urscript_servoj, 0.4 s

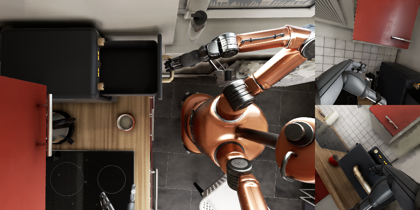R joints -24 -50 -31 142 -30 25 -15, 298 -288 256, 41 11 -91, 88 21 42, 81, tips 13 -19 99, 18 98 99, 3 99 101, -11 99 97. L joints 8 -1 5 94 -124 -38 162, 511 155 467, 27 -86 -43, -96 -18 -23, 81, tips 13 10 103, 18 -89 104, 3 -89 105, -11 -90 102. Torso joints 118. Camera 367 -107 1191, 2 -3 -100, -100 0 -2
servoj([-0.4266, -0.8654, -0.5451, 2.4753, -0.5163, 0.4375, -0.2673]) # right
rq_move(0) # right
set_thumb([0.013, -0.019, 0.099]) # right
set_index([0.018, 0.098, 0.099]) # right
set_middle([0.003, 0.099, 0.101]) # right
set_ring([-0.011, 0.099, 0.097]) # right
servoj([0.1389, -0.0106, 0.0959, 1.6401, -2.1632, -0.6594, 2.8214]) # left
rq_move(0) # left
set_thumb([0.013, 0.010, 0.103]) # left
set_index([0.018, -0.089, 0.104]) # left
set_middle([0.003, -0.089, 0.105]) # left
set_ring([-0.011, -0.090, 0.102]) # left
set_torso([0.118])

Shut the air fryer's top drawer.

servoj([-0.4214, -0.6243, -0.5895, 2.4463, -0.5272, 0.1611, -0.1988]) # right
servoj([0.1392, -0.0061, 0.0956, 1.6364, -2.1636, -0.6598, 2.8217]) # left
